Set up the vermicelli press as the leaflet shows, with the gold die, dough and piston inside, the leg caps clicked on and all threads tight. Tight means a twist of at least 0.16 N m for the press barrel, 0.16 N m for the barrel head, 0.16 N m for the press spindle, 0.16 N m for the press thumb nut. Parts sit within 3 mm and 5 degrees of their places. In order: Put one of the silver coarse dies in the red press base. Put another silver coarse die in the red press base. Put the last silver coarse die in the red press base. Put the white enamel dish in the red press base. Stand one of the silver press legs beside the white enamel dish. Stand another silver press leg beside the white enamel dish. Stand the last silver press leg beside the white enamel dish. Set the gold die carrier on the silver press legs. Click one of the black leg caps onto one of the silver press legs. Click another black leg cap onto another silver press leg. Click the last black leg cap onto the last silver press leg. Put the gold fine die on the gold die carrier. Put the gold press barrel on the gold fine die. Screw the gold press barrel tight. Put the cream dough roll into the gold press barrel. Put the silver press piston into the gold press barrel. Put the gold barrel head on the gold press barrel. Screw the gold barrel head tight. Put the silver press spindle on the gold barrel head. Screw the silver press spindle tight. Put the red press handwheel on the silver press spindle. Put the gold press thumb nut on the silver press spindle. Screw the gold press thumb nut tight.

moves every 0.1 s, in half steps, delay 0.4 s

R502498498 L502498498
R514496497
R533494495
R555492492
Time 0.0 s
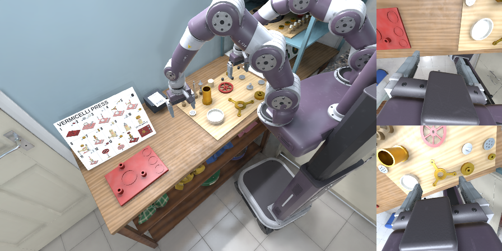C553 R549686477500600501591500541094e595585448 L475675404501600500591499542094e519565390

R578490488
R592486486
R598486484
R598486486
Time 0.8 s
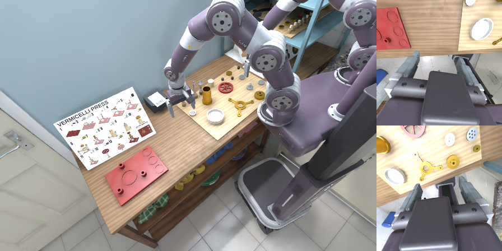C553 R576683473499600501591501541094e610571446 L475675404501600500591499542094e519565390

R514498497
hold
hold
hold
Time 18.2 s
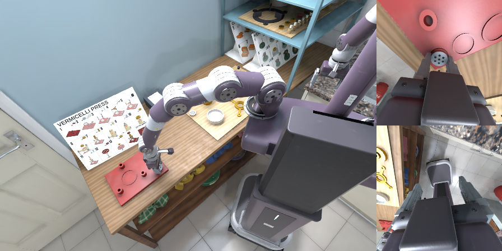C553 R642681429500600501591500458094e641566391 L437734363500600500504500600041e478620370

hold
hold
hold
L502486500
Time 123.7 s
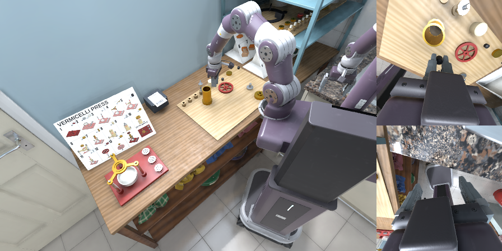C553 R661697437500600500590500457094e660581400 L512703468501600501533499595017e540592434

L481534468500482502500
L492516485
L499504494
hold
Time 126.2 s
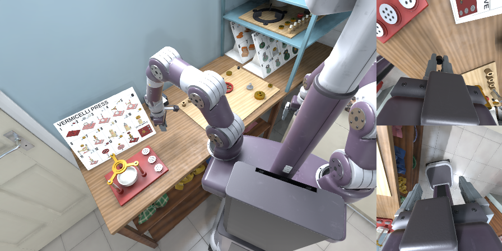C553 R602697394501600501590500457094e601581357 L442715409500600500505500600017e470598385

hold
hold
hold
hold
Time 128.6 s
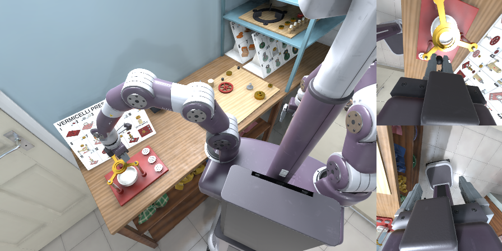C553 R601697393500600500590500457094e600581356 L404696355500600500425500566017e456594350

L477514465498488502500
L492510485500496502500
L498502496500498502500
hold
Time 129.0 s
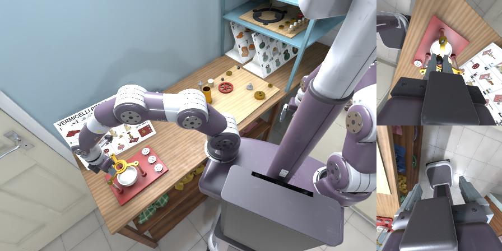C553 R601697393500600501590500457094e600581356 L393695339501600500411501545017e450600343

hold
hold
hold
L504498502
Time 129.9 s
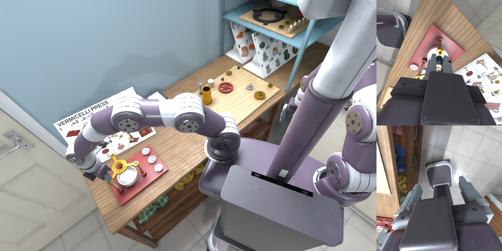C553 R601697393500600501590500457094e600581356 L392697336500600500409500542017e449602342

L498506498
L500508498
L502508498
L502508498
L502510498
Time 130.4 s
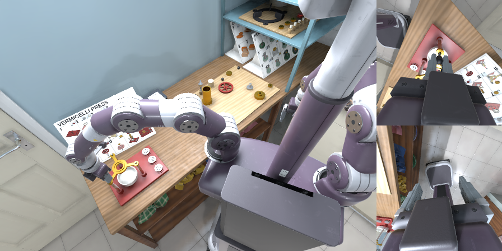C553 R601697393500600501590500457094e600581356 L391698335500600500409500542017e448603342

L502510500
L502508500
L502510500
L502510500
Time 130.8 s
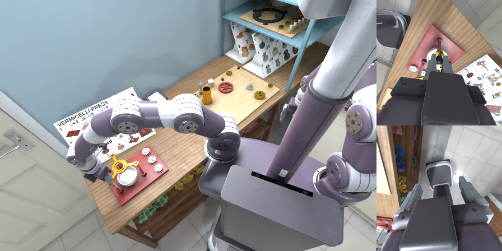C553 R601697393500600501590500457094e600581356 L391700335500600500409500542017e448604341

L502508500
L502506500
hold
hold
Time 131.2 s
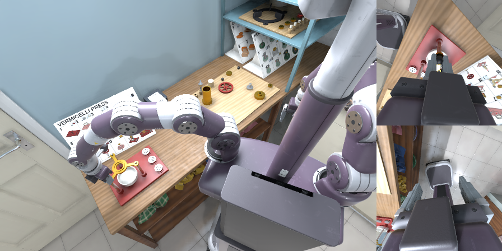C553 R601697393500600501590500457094e600581356 L391703335500600500409500542017e447606341

L500498500
hold
hold
hold
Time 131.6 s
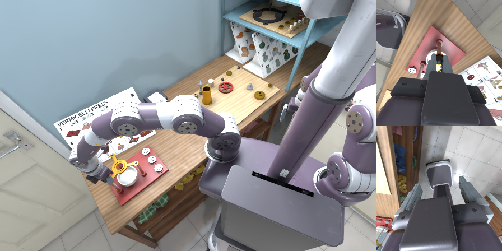C553 R601697393500600501590500457094e600581356 L391703335500600500409500542017e447606341

L502500500500500502515
L502502500500500502513
L502504500
hold
hold
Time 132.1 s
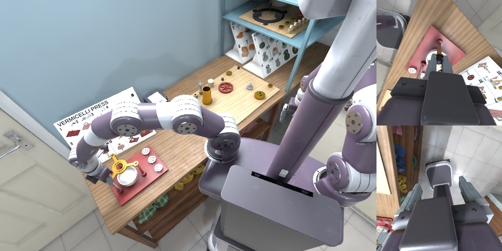C553 R601697393500600501590500457094e600581356 L391703335501600500409501542017e447606341

hold
L504496500
L504484500
L502468500
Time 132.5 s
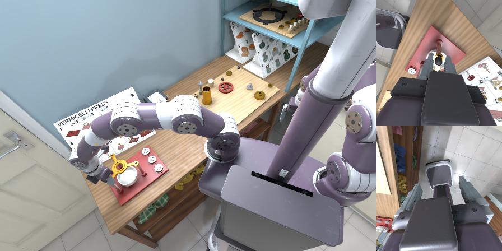C553 R601697393500600501590500457094e600581356 L391704335500600499409500542030e447606341

L509458509500506500500
L518458522500516500500
L526468537500526500500
L535482548500532498500
L539494552500536498500
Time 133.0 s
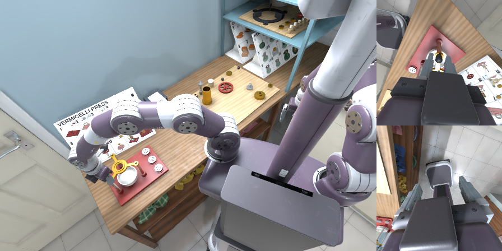C553 R601697393501600501590500457094e600581356 L391700335500600499409500542030e449602342

L539500554500536500504
L539504554502536498500
L539504554502536498500
L539506554500536500500
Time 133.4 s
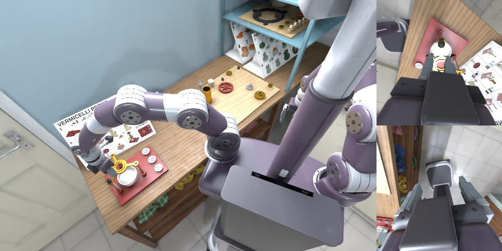C553 R601697393501600501590500457094e600581356 L398694345500600499422500563030e454595347

L539506554500536500500
L539504554500536498500
L539504554502536498503
L539506552502536500500
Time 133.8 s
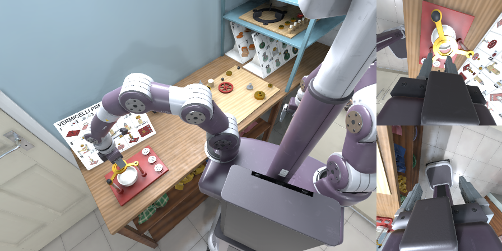C553 R601697393501600501590500457094e600581356 L405696356499600500439500580034e458592353

L539506552500536500500
L541506553500536498496
L539506552502536498500
L539506554502536500500
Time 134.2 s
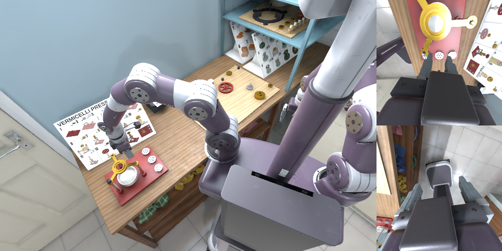C553 R601697393501600500590500457094e600581356 L413697368500600500464500593037e462590359

L537506554502536500500
L539506552500536498500
L539506552500536500500
L539506554502536500505
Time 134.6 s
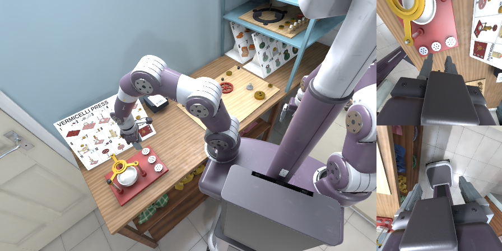C553 R601697393501600500590500457094e600581356 L422699380500600500491500600033e466589366

L539506552502536498500
L537506552502536498500
L539506552500536500500
L539506554500536500500
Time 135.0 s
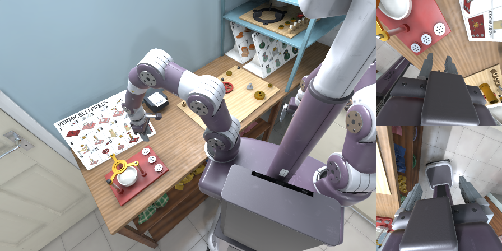C553 R601697393501600500590500457094e600581356 L430701392499600499519501598033e469589373

L539506554502536498500
L539506552502536498503
L539506550502536500500
L534504544502532500495
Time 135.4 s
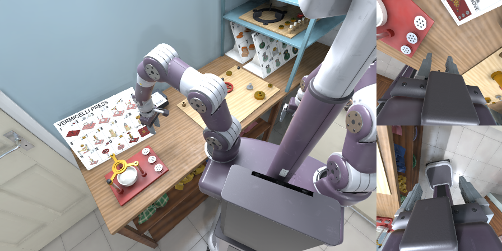C553 R601697393501600500590500457094e600581356 L438702403500600499545501589038e473590380

L527502535500526500500
L514500522500514498500
hold
L500498498502500500500
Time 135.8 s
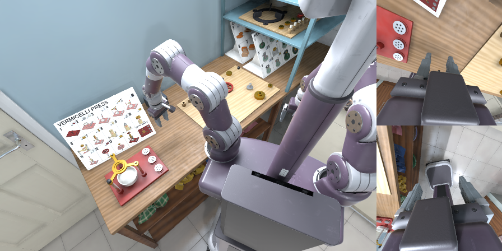C553 R601697393500600500590500457094e600581356 L447704415500600500568500574041e477591386

hold
hold
hold
hold
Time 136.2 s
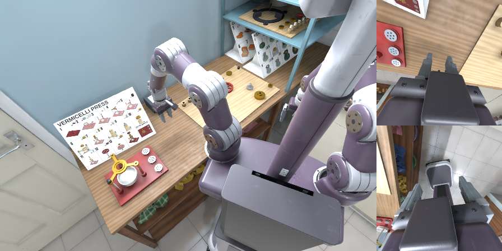C553 R601697393500600500590500457094e600581356 L449705419500600500574500567036e478592388

hold
L500498496
hold
L500498496
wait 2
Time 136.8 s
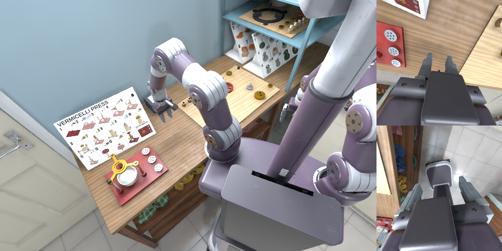C553 R601697393500600500590500457094e600581356 L449705419500600500574500567036e478592388

hold
B504498500
B513493500
B523488501
B533483502
B542478502
B549474501
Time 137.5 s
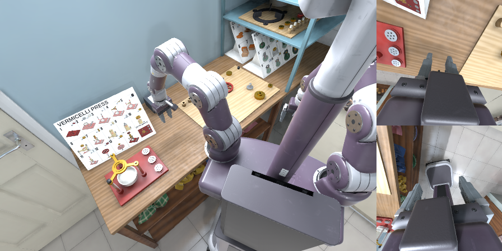C553 R603697394501600501590500457094e602581358 L450705420500600501574499567036e480592389

B553472501
B556470502
B557470503
B557470502
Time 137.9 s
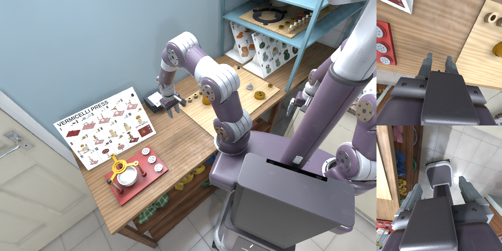C553 R619697407500600501590500457094e618581370 L466705432500600500574500568036e495592401

B553472502
B548475502
B541479501
B532483501
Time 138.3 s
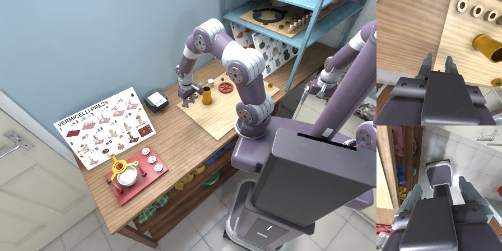C553 R638697422500600500591500458094e640581387 L485705446500600500573500568036e517592417

B522488501
B512493500
hold
L498498496
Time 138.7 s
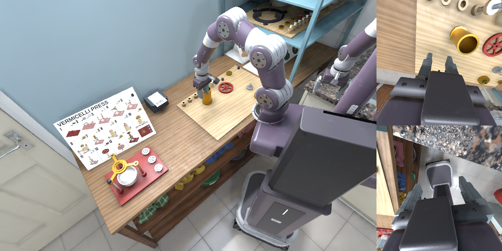C553 R657698437500600500591500458094e656581400 L504705460500600500573500568036e533592429

hold
hold
hold
hold
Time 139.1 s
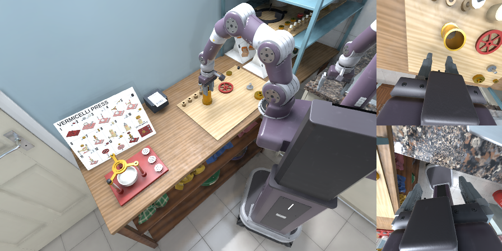C553 R660697439500600500591500458094e659581402 L507705462500600500573500568036e536592431

hold
hold
L511498511500504500500
L525498531500510500500
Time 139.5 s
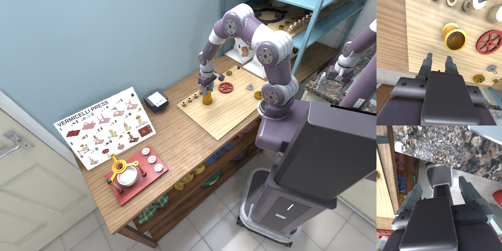C553 R660697439500600500591500458094e659581402 L507705462500600500573500568036e536592431

L539498552500516500500
L551500570500522500500
L558502578502524500500
L560504583502526500500
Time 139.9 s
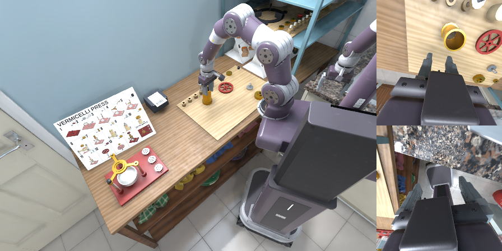C553 R659697439500600500591500458094e659581402 L509705465500600500575500566036e537592433

L560508583502526500500
L560512581502526498500
L560516583502526498500
L560518583504526500500
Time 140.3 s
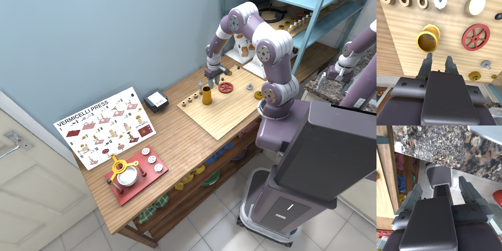C553 R659697439500600500591500458094e659581402 L521706482499600500586501552036e544595443

L560520583512524503500
L558520584518520504500
L558520584520522504500
L557520586522526504500
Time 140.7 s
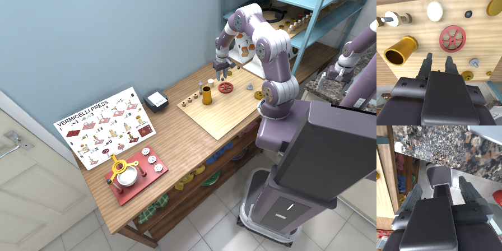C553 R659697439500600500591500458094e659581402 L534709500500600500594500534036e551603453

L559520587524526502500
L559520587522528500500
L559518587522528500500
L559520587522526500500
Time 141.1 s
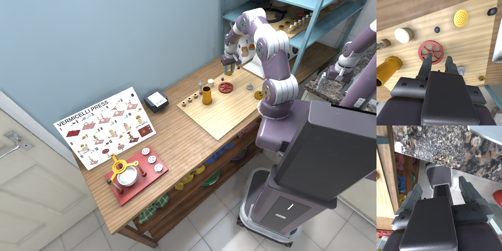C553 R659697439500600500591500458094e659581402 L545714517497599511598500520036e558611461

L558524582522524500500
L553528572520522498500
L535528550516514498500
L517524526510506499500
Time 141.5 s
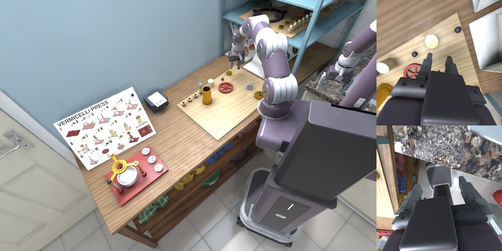C553 R659697439500600501591500458094e659581402 L560720538501596527600500497036e565623467

L507514509
L502502500502502500500
hold
hold
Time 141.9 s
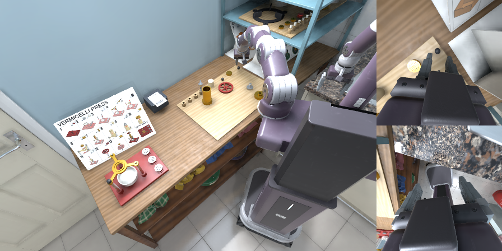C553 R659697439500600500591500458094e659581402 L567725549505593536599500487036e568635470

L494506499
L490518501502500500500
L490528501
L492532497
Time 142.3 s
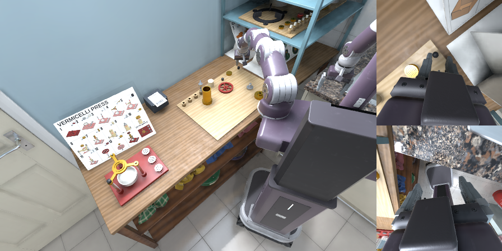C553 R659697439500600500591500458094e659581402 L568727550505593537599500485036e568636470

L496528498
L500518498
L500506498
L500500496
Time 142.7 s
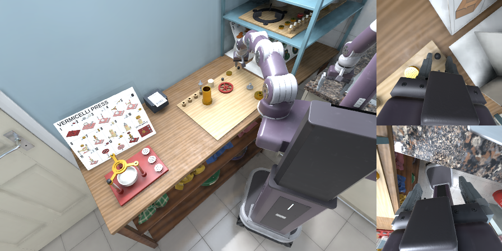C553 R659697439500600500591500458094e659581402 L566733551505593537599500485036e567641471

hold
L500496498502500500473
hold
hold
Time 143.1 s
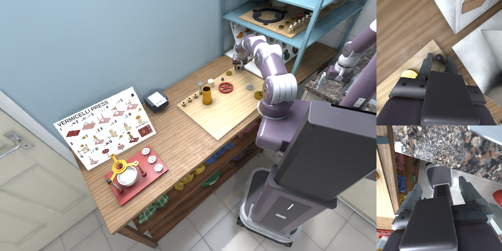C553 R659697439500600500591500458094e659581402 L566736551505593537599500485036e567644471

L502498496
hold
hold
hold
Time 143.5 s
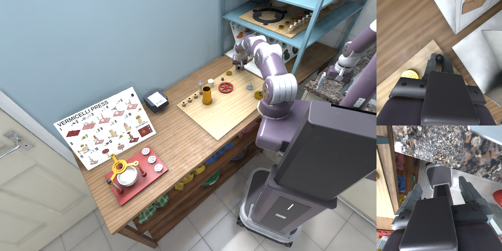C553 R659697439500600500591500458094e659581402 L565736551505592538599500485017e567644471

L497480494500498500500
L489462487500494500500
L469450467498488500500
L452448445498480500500
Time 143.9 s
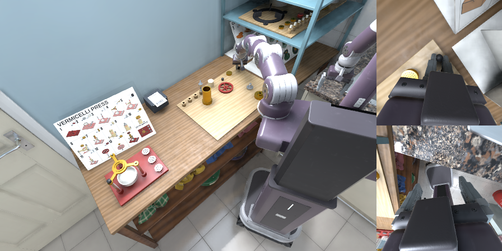C553 R659697439500600500591500458094e659581402 L566736551505592538599500485017e567644471

L437452433498474500500
L429460426498470500500
L428464424498470500500
L428466424498470500500
